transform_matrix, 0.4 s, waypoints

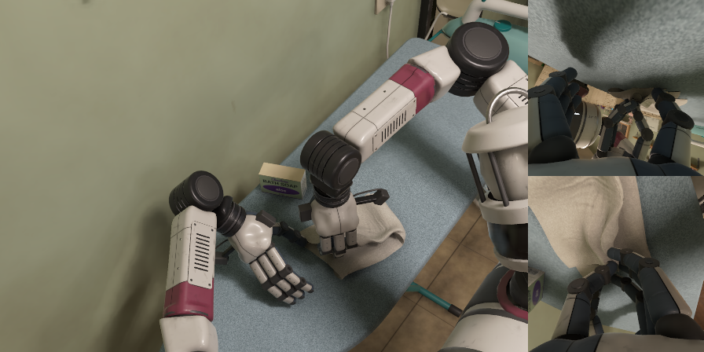R 542 -20 920, 0 0 -100, -80 60 0, 0, tips 0 -7 146, 23 -3 145, 0 10 149, -23 -4 145. L 571 51 909, -64 -30 -70, 59 -78 -21, 109, tips 0 64 145, 23 -63 147, 0 -63 147, -23 -63 147. Camera 191 434 1796, 49 -43 -76, -75 -65 -11
right matrix: -0.597 -0.802 0.000 0.542 -0.802 0.597 -0.003 -0.020 0.002 -0.002 -1.000 0.920; gripper: 0.000; thumb: 0.000 -0.007 0.146; index: 0.023 -0.003 0.145; middle: 0.000 0.010 0.149; ring: -0.023 -0.004 0.145
left matrix: 0.487 0.590 -0.644 0.571 0.547 -0.781 -0.301 0.051 -0.681 -0.206 -0.703 0.909; gripper: 0.109; thumb: 0.000 0.064 0.145; index: 0.023 -0.063 0.147; middle: 0.000 -0.063 0.147; ring: -0.023 -0.063 0.147

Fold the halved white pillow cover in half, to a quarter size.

right matrix: -0.597 -0.802 0.000 0.542 -0.802 0.597 -0.003 -0.021 0.002 -0.001 -1.000 0.920; thumb: 0.000 0.004 0.140; middle: 0.000 0.000 0.145
left matrix: 0.482 0.590 -0.647 0.570 0.556 -0.777 -0.295 0.052 -0.677 -0.217 -0.703 0.913; gripper: 0.114; thumb: 0.000 0.069 0.143; index: 0.023 -0.063 0.146
